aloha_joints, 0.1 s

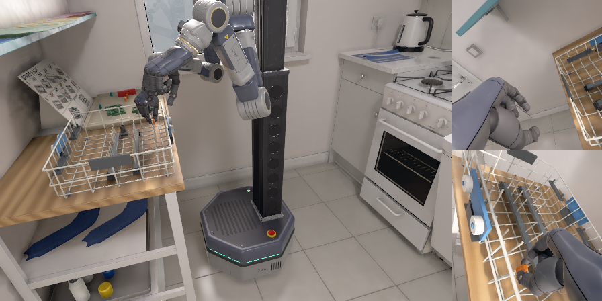R joints -16 5 -16 103 9 -71 -12, 395 29 894, 0 0 -100, 71 70 0, 1, tips 15 35 124, 16 58 126, 6 45 65, -10 42 57, -22 41 53. L joints 91 28 -36 128 45 -102 -7, 344 421 1097, 17 0 -98, -95 -26 -17, 17, tips 15 -24 124, 15 -69 125, 6 -43 75, -10 -41 66, -21 -40 59. Torso joints 672. Base. Camera 339 1112 1328, -19 -85 -50, -97 25 -6
[1.590, 0.486, -0.621, 2.234, 0.792, -1.783, -0.129, 0.18, 0.015, -0.024, 0.124, 0.015, -0.069, 0.125, 0.006, -0.043, 0.075, -0.010, -0.041, 0.066, -0.021, -0.040, 0.059, -0.278, 0.085, -0.285, 1.795, 0.158, -1.244, -0.213, 0.01, 0.015, 0.035, 0.124, 0.016, 0.058, 0.126, 0.006, 0.045, 0.065, -0.010, 0.042, 0.057, -0.022, 0.041, 0.053, 0.672, 0.000, 0.000, 0.000]

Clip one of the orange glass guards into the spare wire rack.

[1.590, 0.486, -0.620, 2.234, 0.792, -1.783, -0.129, 0.18, 0.015, -0.024, 0.124, 0.015, -0.069, 0.125, 0.006, -0.044, 0.075, -0.010, -0.041, 0.066, -0.021, -0.039, 0.059, -0.277, 0.083, -0.285, 1.792, 0.159, -1.239, -0.216, 0.00, 0.017, 0.042, 0.122, 0.017, 0.051, 0.124, 0.006, 0.045, 0.065, -0.011, 0.042, 0.057, -0.021, 0.040, 0.053, 0.672, 0.000, 0.000, 0.000]
